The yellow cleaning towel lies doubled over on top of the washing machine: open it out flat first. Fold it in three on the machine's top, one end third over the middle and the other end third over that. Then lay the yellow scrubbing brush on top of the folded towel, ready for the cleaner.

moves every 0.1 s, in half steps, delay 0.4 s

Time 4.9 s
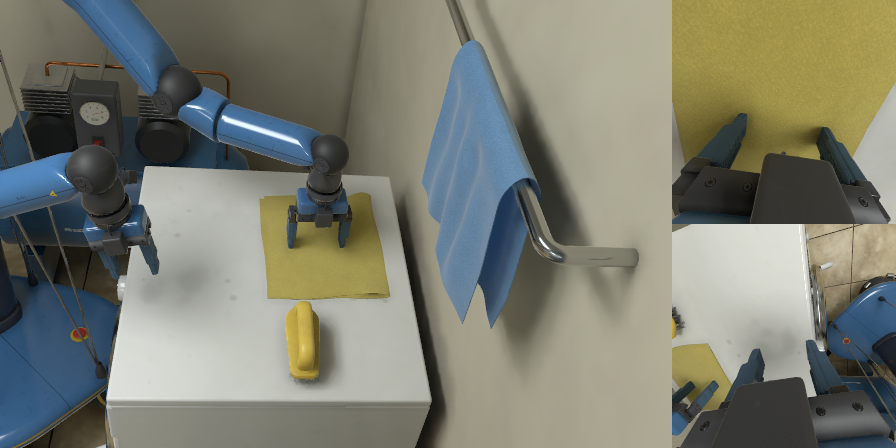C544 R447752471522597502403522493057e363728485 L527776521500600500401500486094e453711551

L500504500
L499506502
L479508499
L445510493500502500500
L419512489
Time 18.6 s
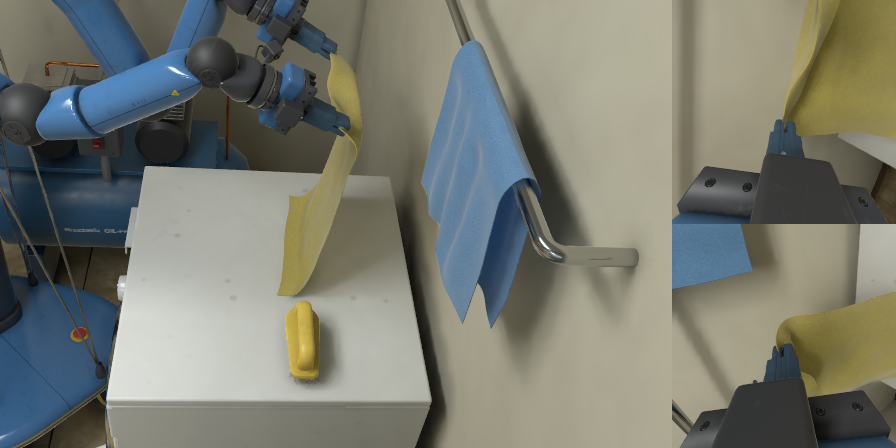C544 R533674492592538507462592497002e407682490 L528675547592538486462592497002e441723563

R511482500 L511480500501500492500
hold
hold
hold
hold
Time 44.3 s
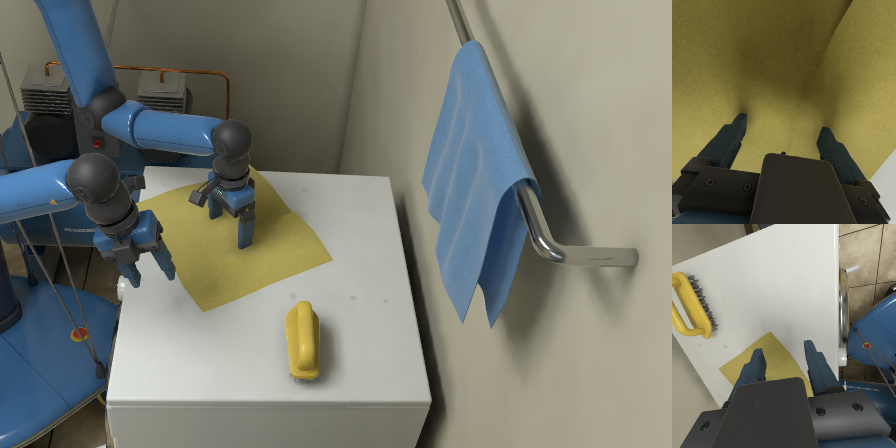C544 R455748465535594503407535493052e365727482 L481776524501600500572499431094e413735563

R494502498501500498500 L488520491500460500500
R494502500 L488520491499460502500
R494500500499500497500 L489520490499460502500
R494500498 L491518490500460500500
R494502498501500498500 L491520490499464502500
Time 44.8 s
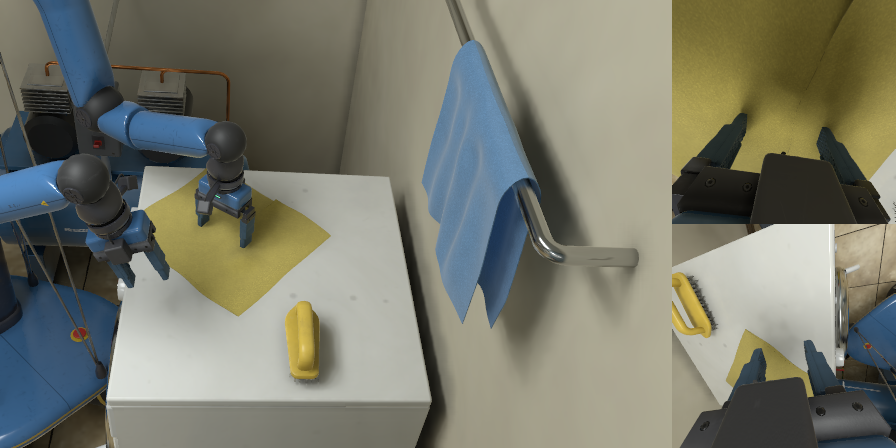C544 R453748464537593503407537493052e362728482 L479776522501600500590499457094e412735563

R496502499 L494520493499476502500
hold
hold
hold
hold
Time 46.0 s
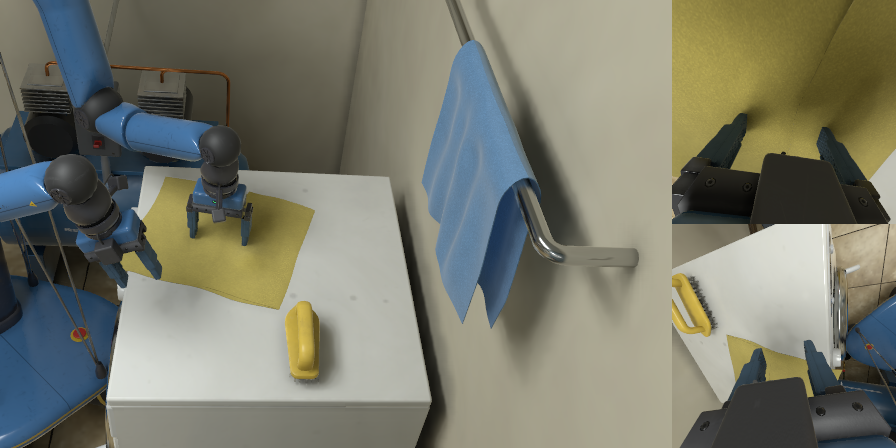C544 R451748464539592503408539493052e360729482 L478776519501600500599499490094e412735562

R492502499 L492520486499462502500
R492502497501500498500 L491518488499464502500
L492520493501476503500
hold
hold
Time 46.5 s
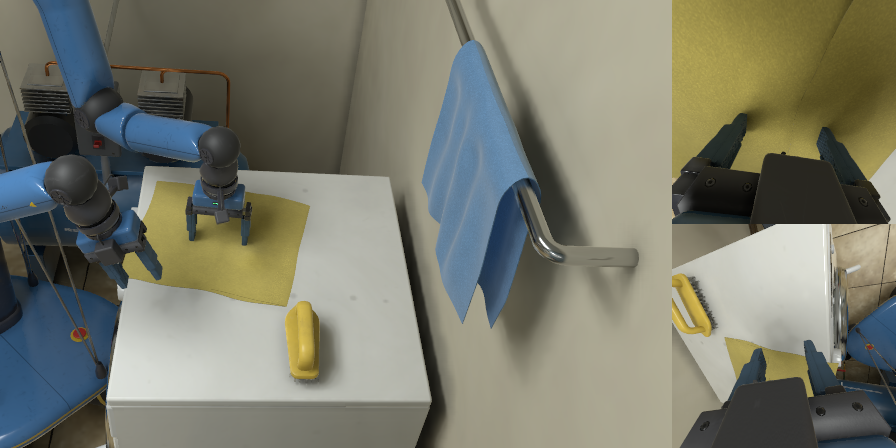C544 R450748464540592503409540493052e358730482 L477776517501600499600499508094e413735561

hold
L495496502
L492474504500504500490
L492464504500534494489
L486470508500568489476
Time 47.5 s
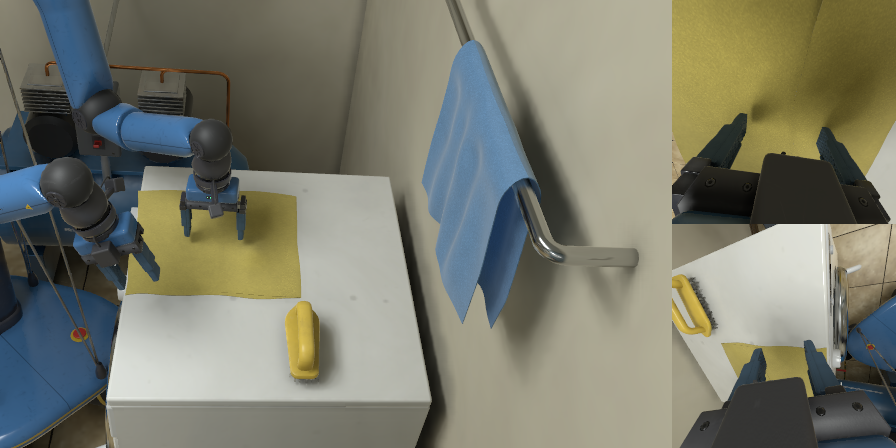C544 R450748464540592503409540493052e358730482 L474769517506600499598494483084e408736564

L469494514501600492500
L465498515503598492500
L462500516505598493500
L462500518512598491500
L463500519519596488500
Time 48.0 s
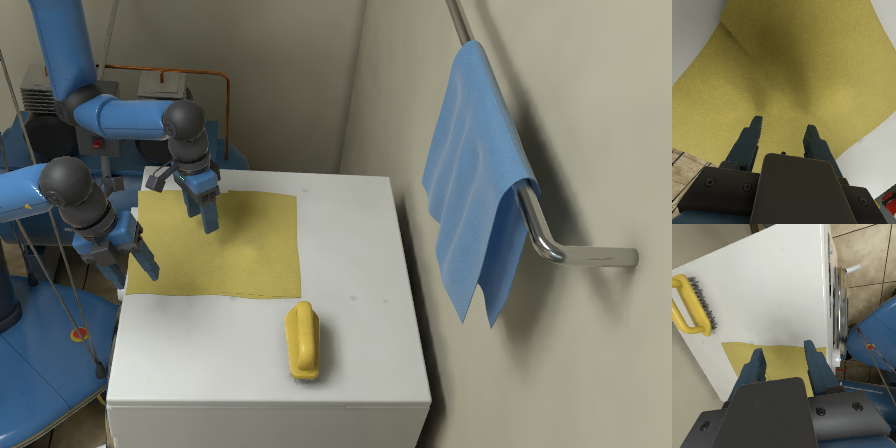C544 R450748464540592503409540493052e358730483 L468766521515598489543483411056e398738572

R495508507 L465502521528594482500
R489516517499500497500 L465502526534592478500
R479530535500500496500 L465500526534590476500
R471544551500500494500 L462500529534586476500
R468552559500500494500 L446504536534568476500
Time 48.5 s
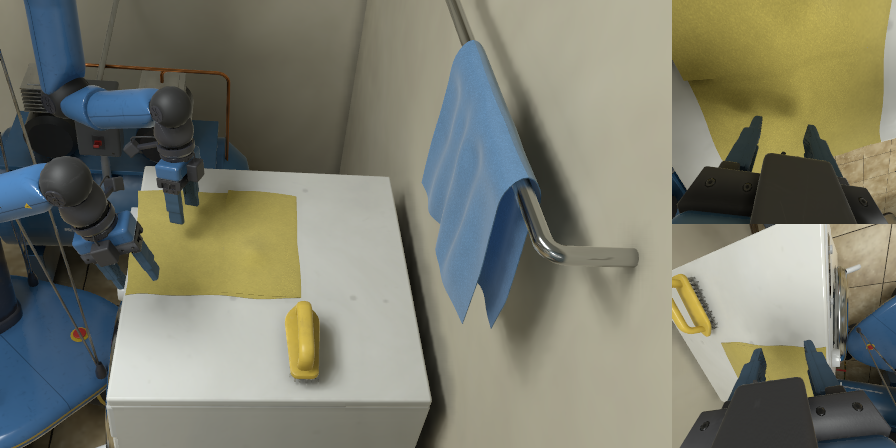C544 R450748464540592503409540493052e357731483 L458766525512599488453495412056e390738577

R468552559500500494500 L431508543530548475496
R469548555 L426510545524534475500
R471544551501500496500 L428510544522528476500
R481532534501500496500 L453506530514518484500
R493514512 L481504512
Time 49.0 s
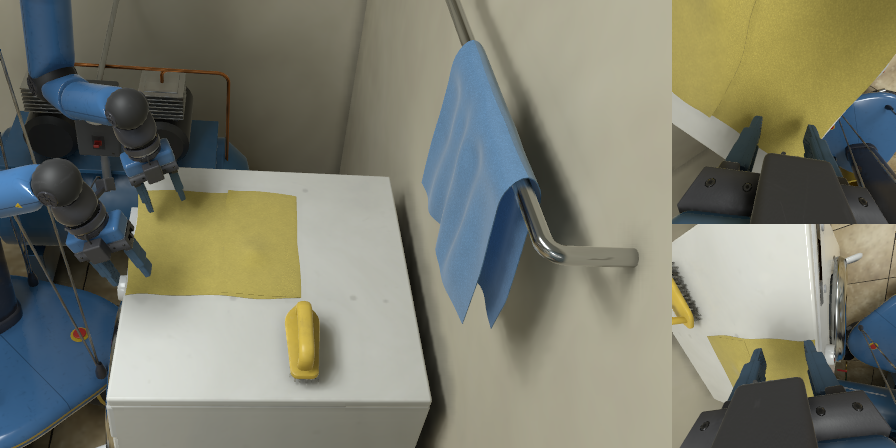C544 R443759476544590503411544493052e342736489 L445767534531595505409531472056e379735594

hold
R501500498
L501500498500500500500
hold
hold
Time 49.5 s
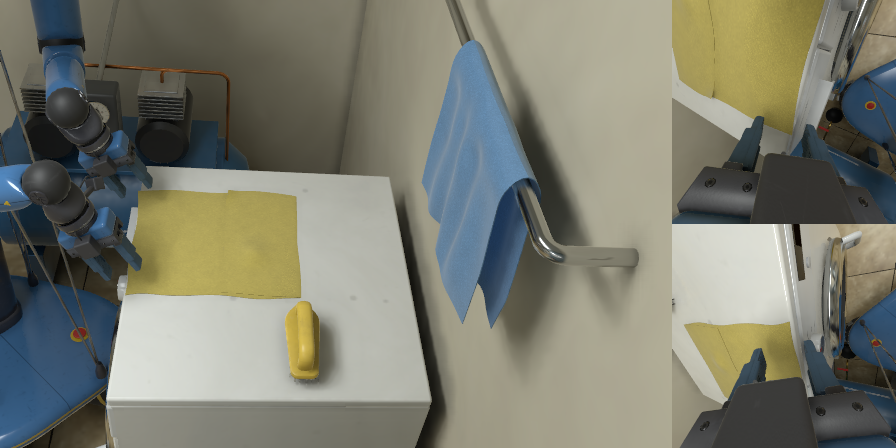C544 R438767485547588503412547494052e334737492 L433768542547588510412547493052e382730611

hold
hold
hold
hold
hold
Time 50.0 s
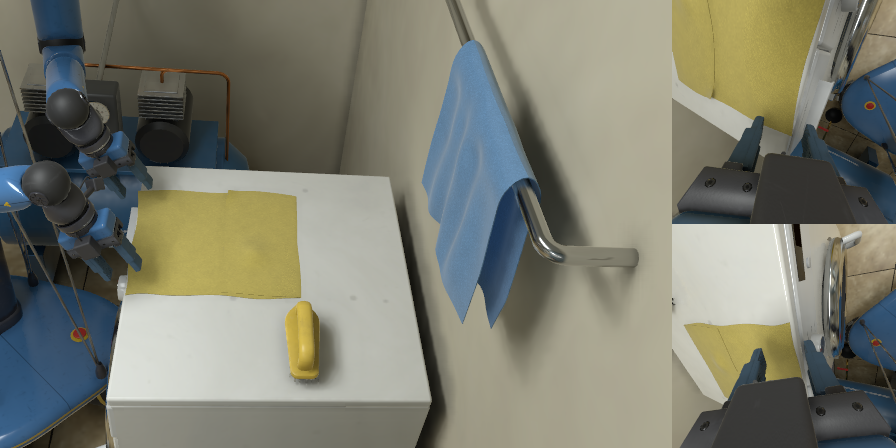C544 R438767485547588504412547494052e334737492 L433768542547588510412547493052e382730611

R497498501
hold
R497500501
hold
hold
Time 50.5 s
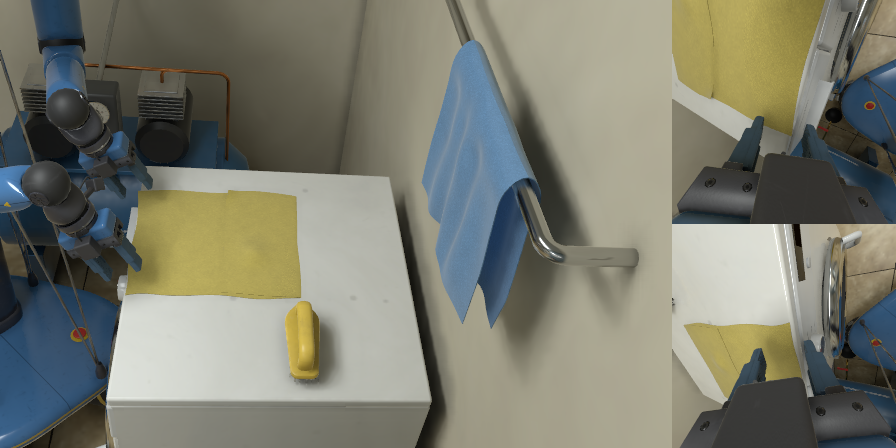C544 R438767485547588504412547494052e334737492 L433768542547588510412547493052e382730611

R504520506500498496500 L501522503501498496500
R509542512501496492500 L502542505501496492500
R507546509501496492500 L503544503501498492500
R502536505 L502536501500500496500
R499532502 L500530500
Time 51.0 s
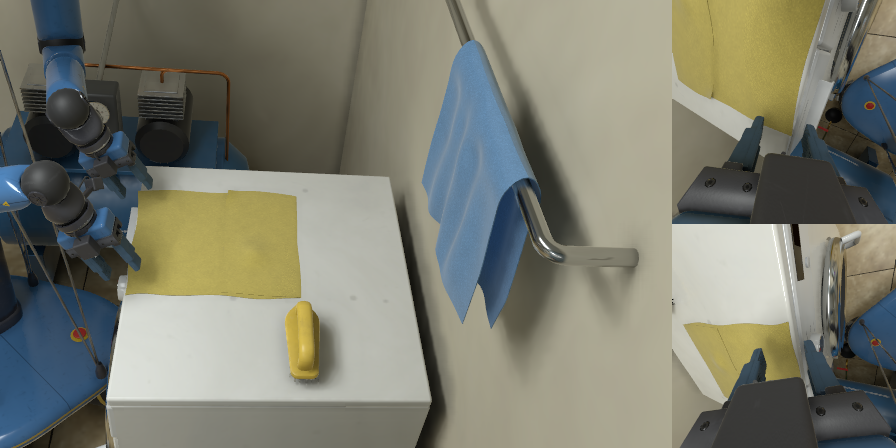C544 R438768485547588504412547493052e333737492 L433769542547588510412548493052e382729611

R498526499 L497526501
R490516498 L492516499
R479506499 L483512500501500503500
R475506497 L478512501
R480506497500500500494 L482512502503500503493
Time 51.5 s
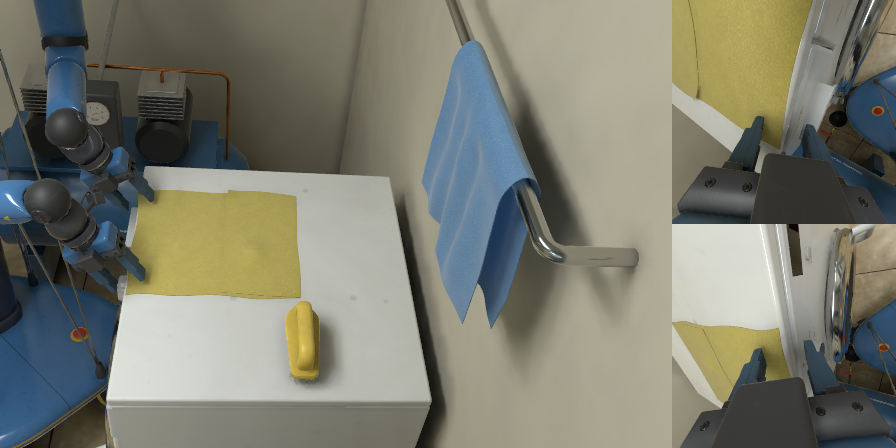C544 R439779487551586505414551492052e330738492 L433779542551585511415552492053e383729613

R498502499502500490500 L501506503503500492500
R521496501501500479491 L522500504504500482490
R531488503503500475500 L530492505503500480500
R526480503503500480500 L526482503502500482500
R515472501502500488500 L515474501502500490500
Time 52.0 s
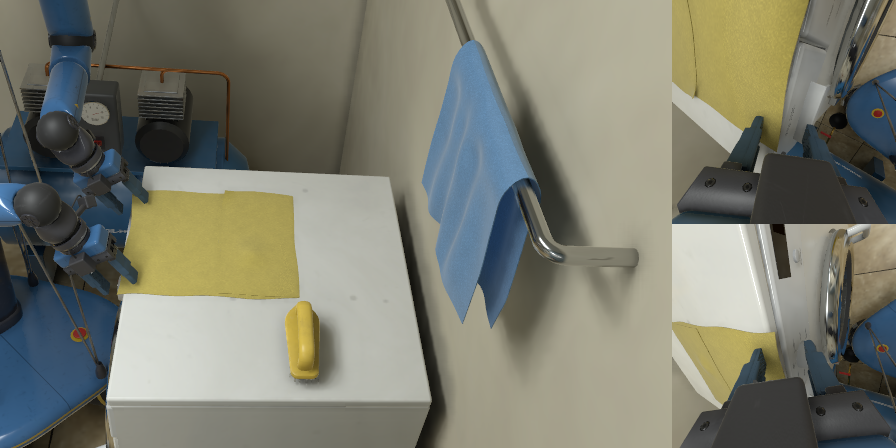C544 R435779487554584505416554492052e324738493 L430779542554583511417555491053e388729615

R506470500 L504472500
R500482500 L500482500
L500494500
R500500500
R500500500498500499460 L500500500500500500460
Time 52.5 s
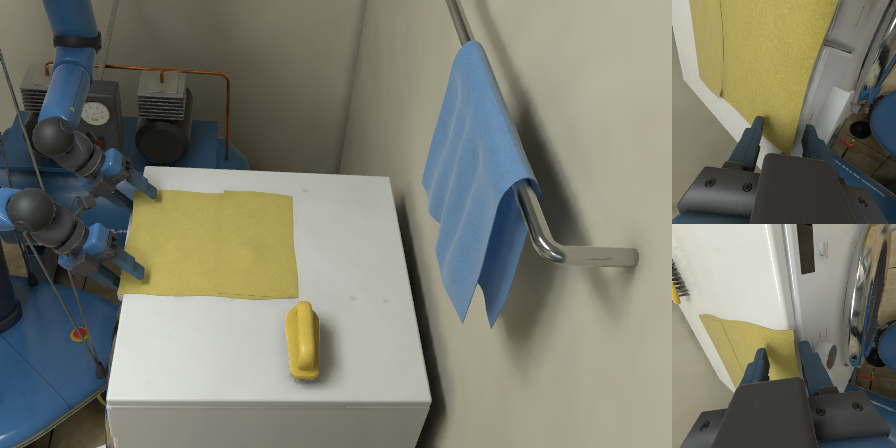C544 R440774487566575507426567493043e322738493 L436775543566574513426567493043e389729614

R500500500498500499460 L500500500500500500460
R500500500500500500460 L504496501501500498470
hold
R504500501500500500461 L516486502
R508504503 L511506504
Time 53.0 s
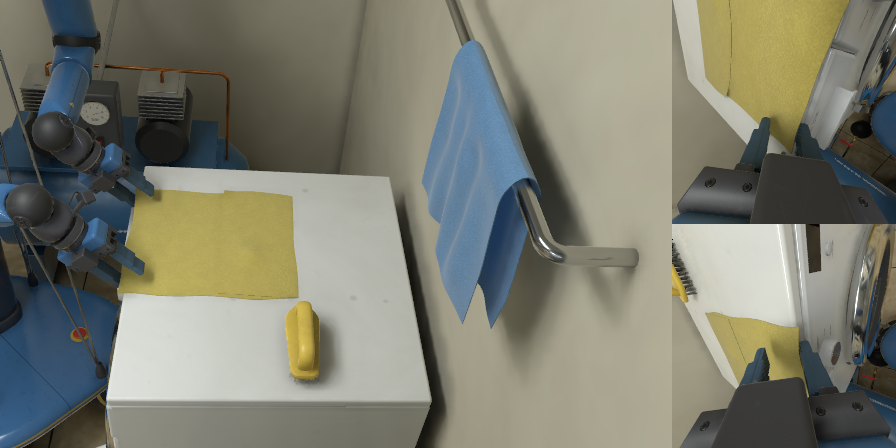C544 R440773487567574506426567493043e322738493 L434775542564575513425565494018e389729614

R504502501
hold
L498502499
L498502499
hold
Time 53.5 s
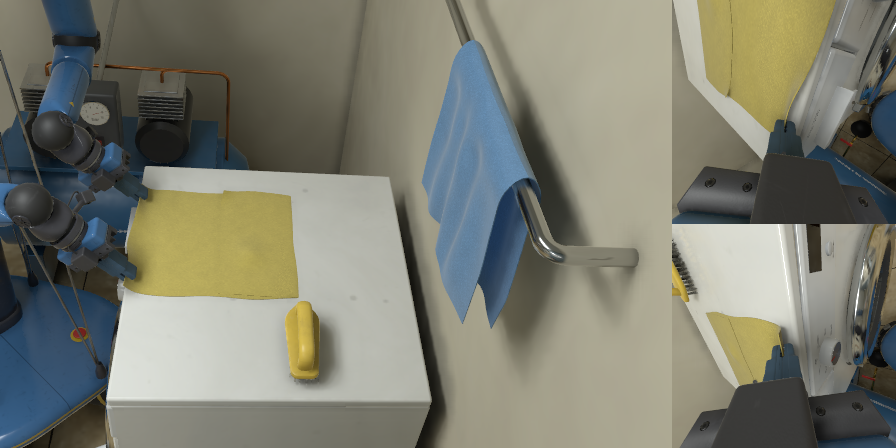C544 R441773487567574506426567493002e323738493 L436774543566574513426567493002e389729615

hold
hold
hold
R522486499499500515500 L518490504498500516500
R541472498498502529500 L537476509497502531500
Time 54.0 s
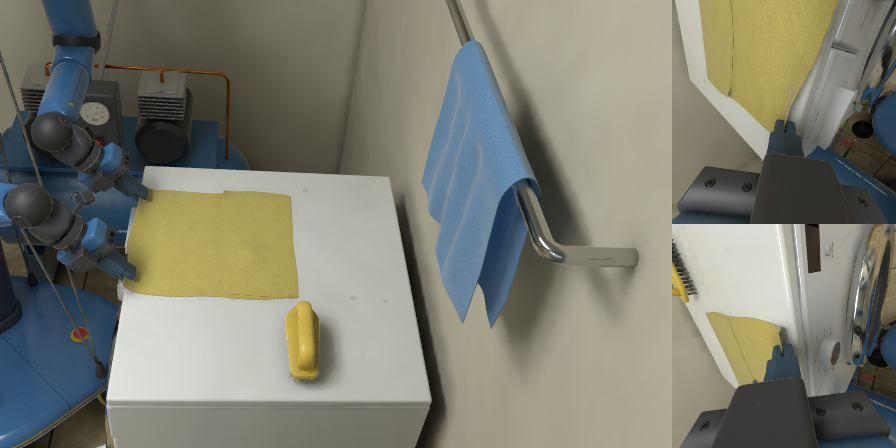C544 R440773487567574506426567493002e322738493 L436773543566574513426567493002e389729614

R550466497498502535500 L548468509496502533500
R552466498498502535500 L550466508497502531500
R558464500496502535500 L559462509497502526500
R563462502495502537500 L567460510494504517500
R570464502497500537500 L573462510493504512500
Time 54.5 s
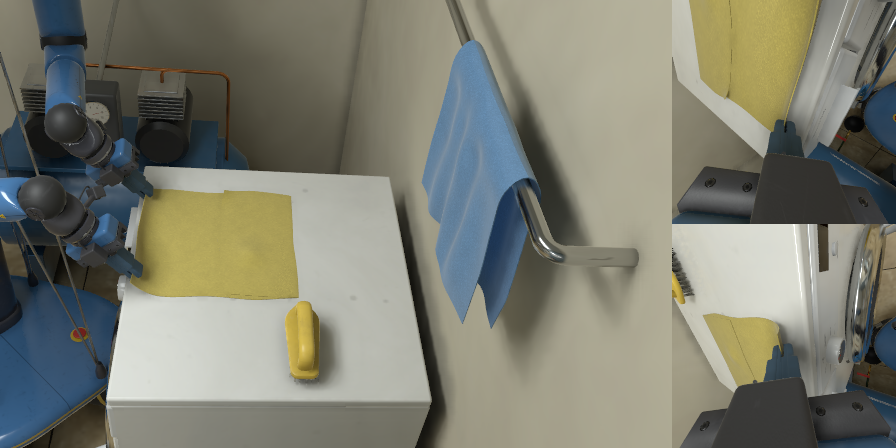C544 R446769487556583505418556493002e338737491 L441770544554583512417555493002e376730608

R574468502497500537500 L579470510493502512500
R578476503496500528500 L584482509495502513500
R584490503497502514500 L584498509497500514500
R585506501499502502500 L579510510500498513500
R582518502500500494500 L576520509501500513500
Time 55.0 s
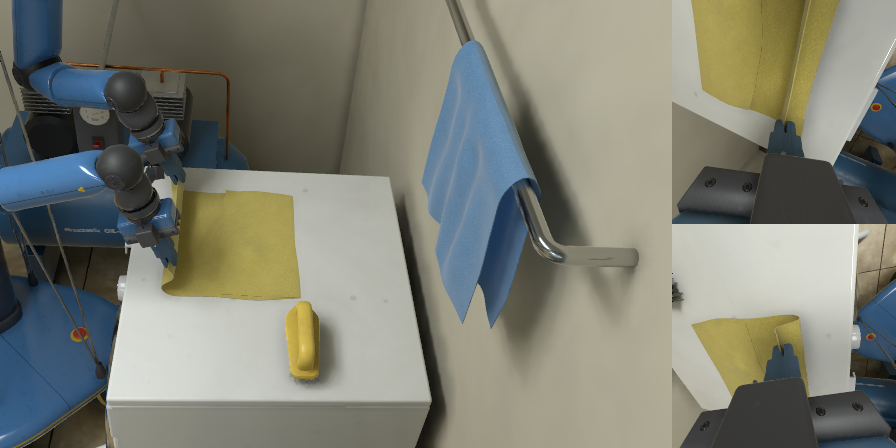C544 R465759488522598503403522492002e375721490 L461759546536593503407537493002e379736584

R576526502500500487500 L570524507501500513500
R570528500499500478500 L564526506499498515500
R564528500500500470500 L557526506499498515500
R558528500502500465500 L551526506501500515500
R551528500502502460500 L547526506501500515500
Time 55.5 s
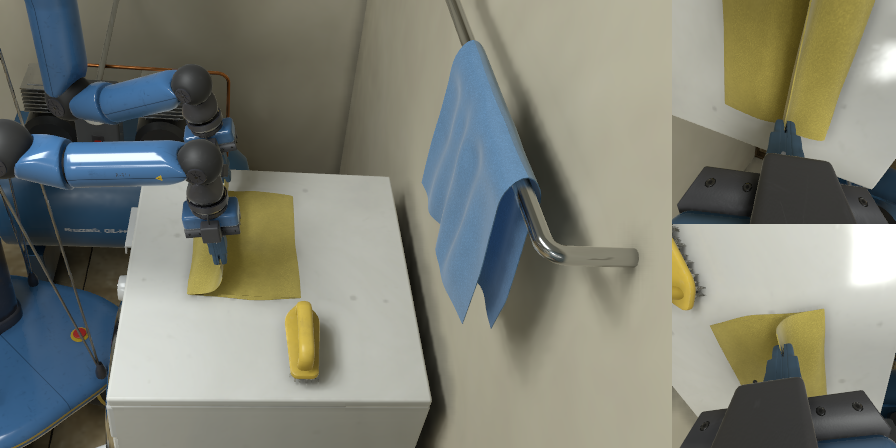C544 R485760490518598502402518492002e396700491 L481761547526597501404526493002e400738572

R548526498503502458500 L545526506501498515500
R537522499502500465500 L537522503501498513500
R518514496501500481500 L518512502
L504504501
L496502500502500501500
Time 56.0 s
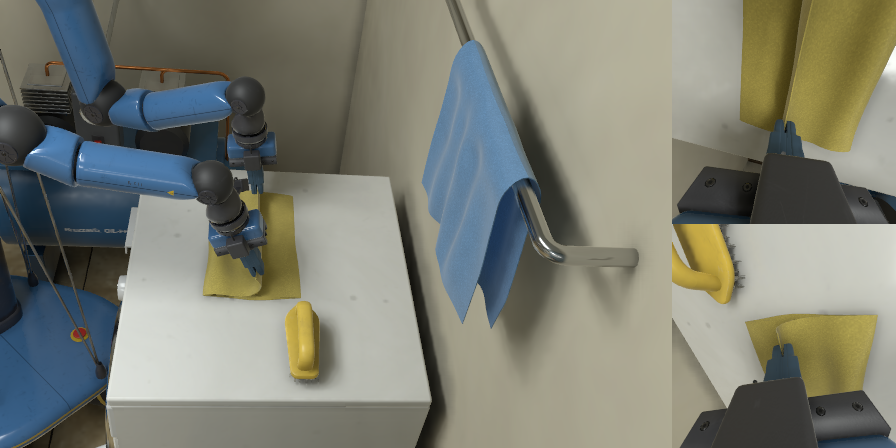C544 R502768491545589504411545494002e396701491 L497768549512599500401512493002e418734568

hold
hold
R500500500500500500500 L500500500500500500500
hold
hold
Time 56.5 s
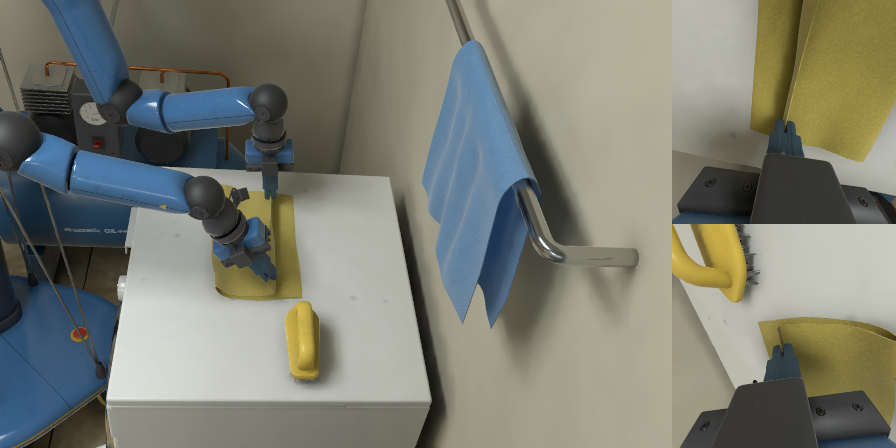C544 R505770491555583505417555494002e395702491 L501770549508600500401508493002e422733568

hold
hold
R500498500500500500500 L500500500500500500500
R500500500 L500500500
hold
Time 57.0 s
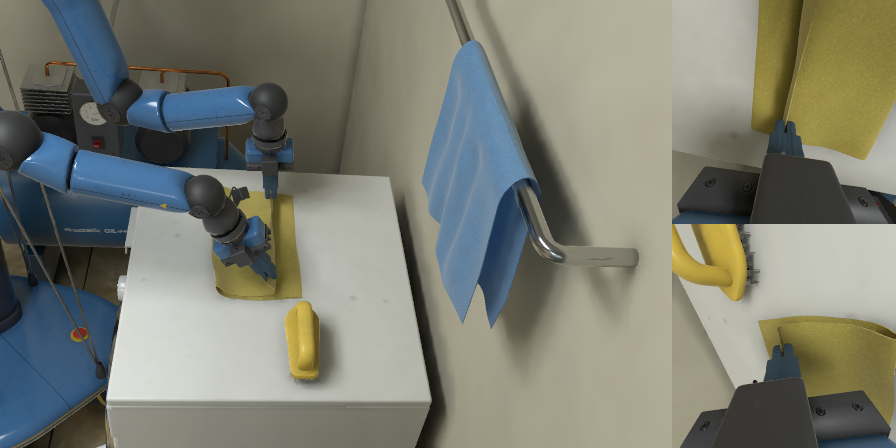C544 R505769492555584505417555494002e396701491 L501770549508600499401508493002e422733568

hold
hold
hold
R498500499500500500540 L498500499500500500540
R500500500500500500540 L497500501500500500540
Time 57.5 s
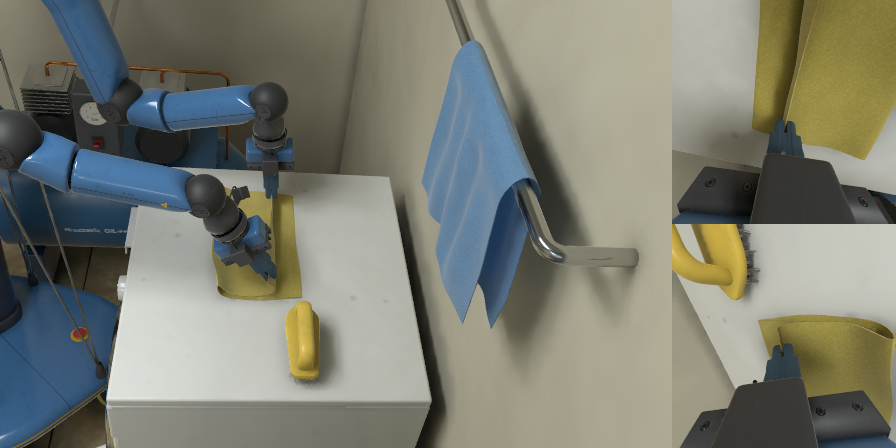C544 R505769492554584505416555494002e396701491 L501770549508600499401508493002e422733568

R500498500500500500540 L499500502500500500540
R500498500501500498540 L500498500500500500540
R500500500501500498540 L500498500500500500540
L498498499500500500528
hold
L500500500
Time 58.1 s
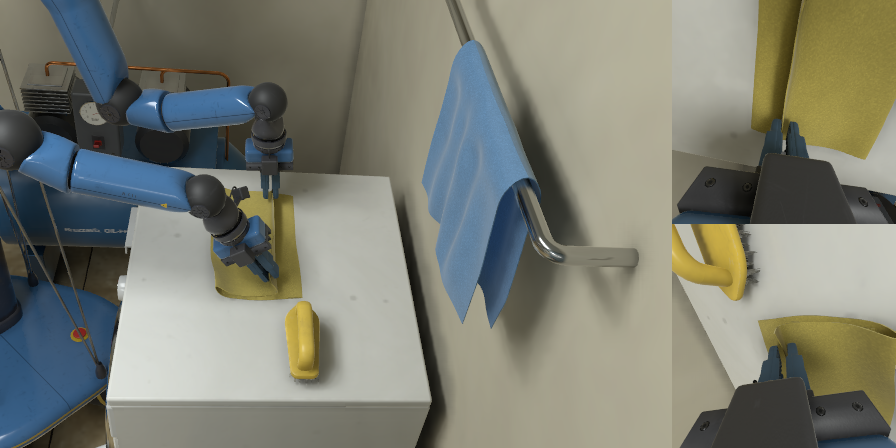C544 R505769492555584506417555494025e396701491 L501770549508600499401508493024e421733568

hold
hold
hold
hold
hold
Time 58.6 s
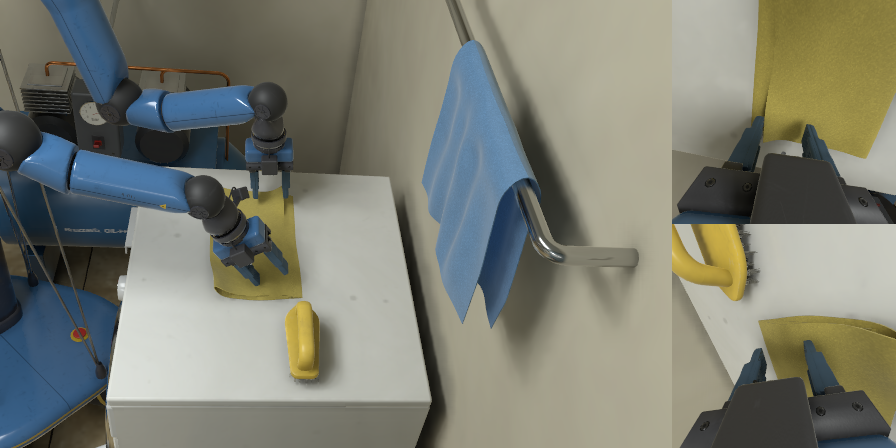C544 R506769492555583506417555494051e396701491 L501770549508600499401508493052e421733568

R520480497499502487500 L497476497510496489500
R536460494498502476500 L498452489517496476500
R510454489501500481500 L504446459508500479500
R471458481501500492500 L512452426496504488500
R439466475500500500500 L517458406489506494500
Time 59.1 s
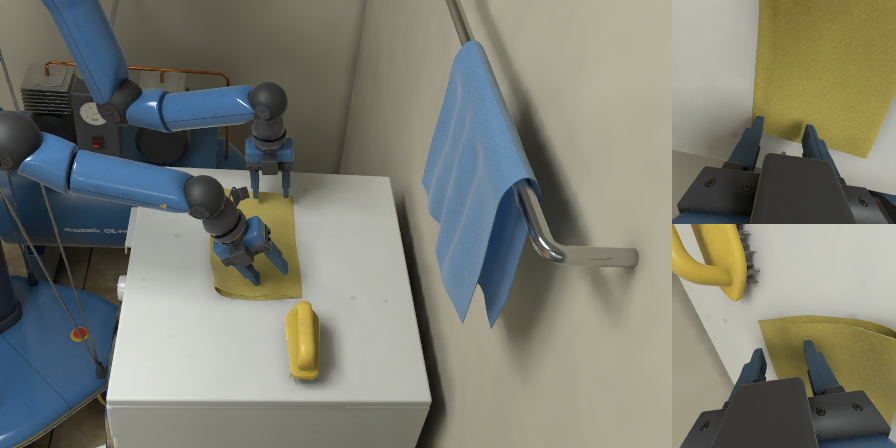C544 R509767491560580505421560494051e395702491 L501767548514599504401514492052e420733567

R419474472500500506500 L520462399485508499500
R408480473500500511500 L523464396485508499500
R408480473500500511500 L523466396485508499500
R408480471498500512500 L521470397483508500500
R408480471498500512500 L520474394483506500503
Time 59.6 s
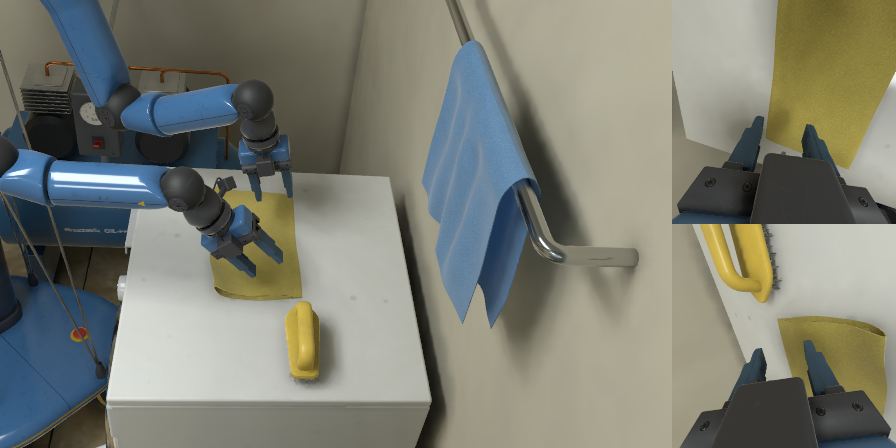C544 R496757486563578505422563494051e381716489 L505754526523597497403523496052e425731560

R406480472500500513500 L522478393484504498500
R406480472500500513500 L523482391483502500507
R408480471500500513500 L523488391483502500500
R408480471500500513500 L522492393481500499504
R408478473500500513500 L522494393481500499500
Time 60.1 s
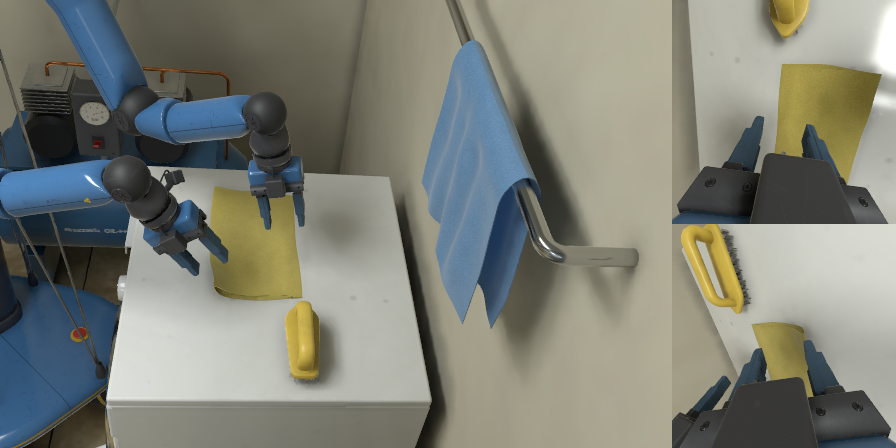C544 R473752479555583504417555494051e365727487 L511748500523596483403523498055e435723548

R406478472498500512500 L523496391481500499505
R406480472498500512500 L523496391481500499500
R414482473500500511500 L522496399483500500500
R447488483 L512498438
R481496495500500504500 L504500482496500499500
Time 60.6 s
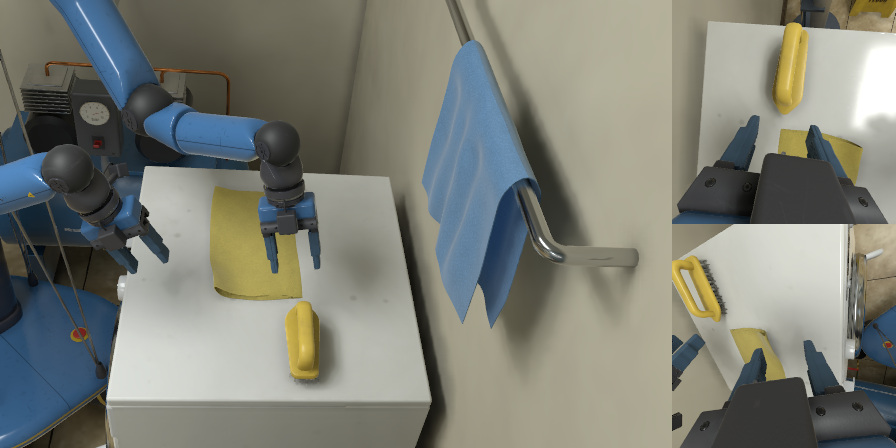C544 R448745471547588503412547493051e352733486 L517746469522592468402521495068e443712536

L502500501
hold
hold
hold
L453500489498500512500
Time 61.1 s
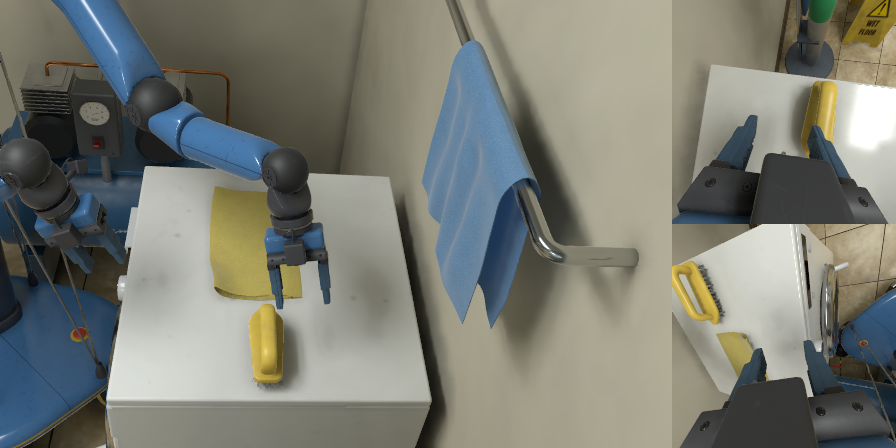C544 R436743467542591503410542493051e348734485 L520746455522589461402521493068e447705529

L412504478498500523500
L425528479499500519500
L458550482500500513496
L484560486
L499556487499500502492
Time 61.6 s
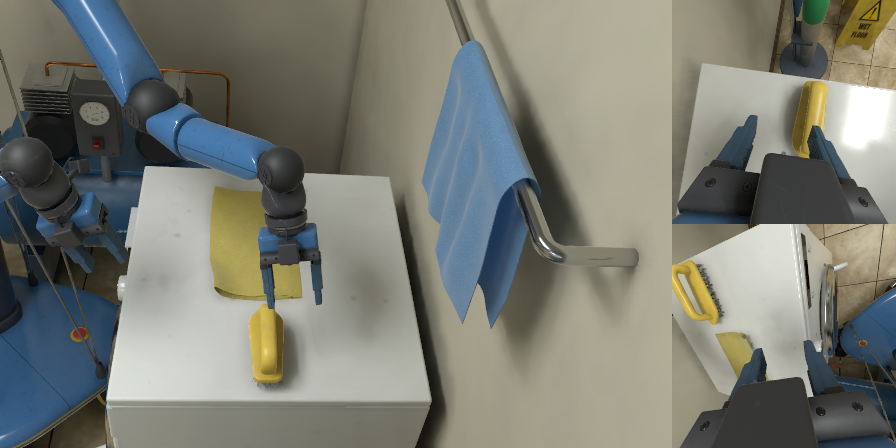C544 R436743467542591503409542493051e348734485 L510746453514590460401513493068e443708529

L504548484
L504538484
L502520490
hold
hold
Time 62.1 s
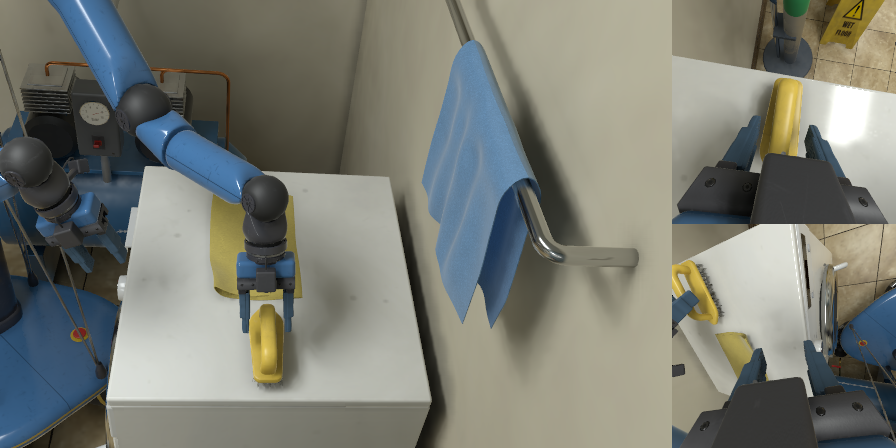C544 R436743467542591503409542493051e348734485 L505761449509591460400507493060e442707528

L499500502
L499500502500500500460
R500500500 L500500500500500500460
L500500500500500500460
hold
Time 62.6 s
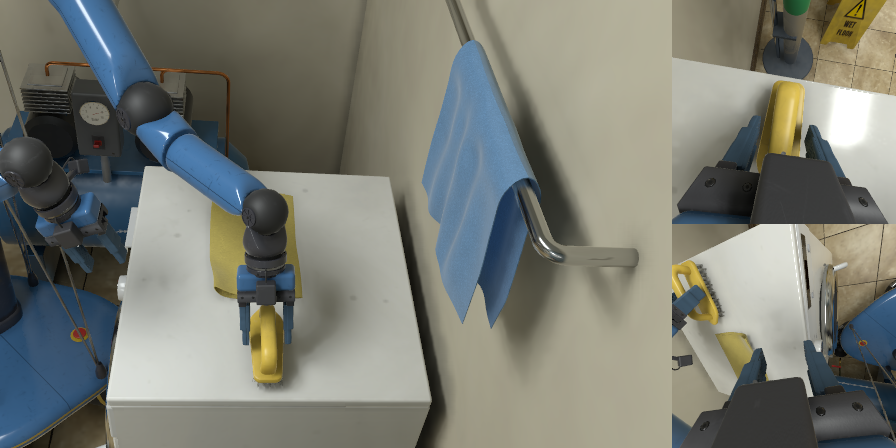C544 R436743467542591503410542493051e348734485 L506763447509591460401507493060e443706527

L499498502500500500460
L499498502500500500467
hold
hold
hold
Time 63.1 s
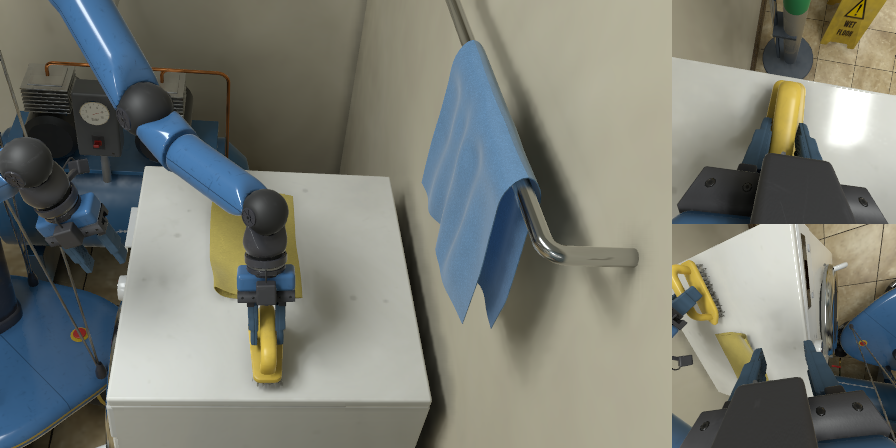C544 R436743467542591503410542493051e348734485 L506763448509591460401507493030e443706527

hold
hold
hold
L501498498
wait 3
L497464509
L495434524
L492436550
